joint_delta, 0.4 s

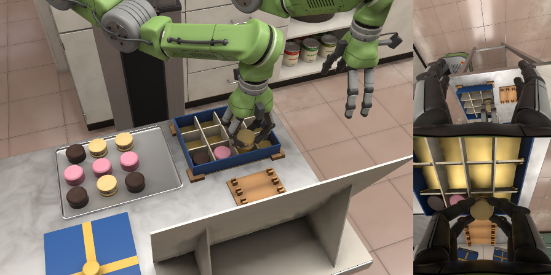R joints -44 19 39 49 129 136 81, 453 167 953, 0 0 -100, -5 100 0, 19, tips 19 -18 145, 18 17 146, -18 20 146, -18 -21 146. L joints 29 -13 81 50 73 -163 -143, 447 401 1035, 0 0 -100, 99 -13 0, 126, tips 19 73 147, 18 -74 146, -18 -74 146, -18 74 146. Torso joints 784. Base. Camera 1014 -100 1630, -64 19 -75, 28 96 1

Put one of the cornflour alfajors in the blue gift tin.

R501502468510526462525485t500507497i500490496m501489496r501513495 Li500500500m500500500r500500500 B500500500
